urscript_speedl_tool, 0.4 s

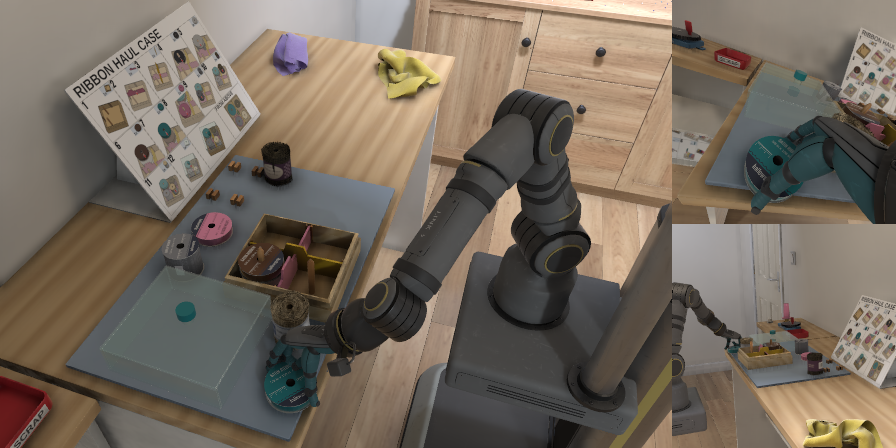R -65 722 450, -27 91 -31, -76 0 65, 53, tips 12 -7 103, 13 81 106, 5 37 63. Base. Camera 749, 0 67 74, 100 0 0

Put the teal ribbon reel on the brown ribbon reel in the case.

speedl(in_tool([-0.001, 0.000, 0.001, 0.00, 0.00, 0.00]), a=5)
rq_move(143)
set_thumb([0.001, 0.032, 0.006])
set_index([0.002, -0.036, 0.007])
set_middle([0.000, 0.000, -0.012])
set_base([0.000, 0.000, 0.000])
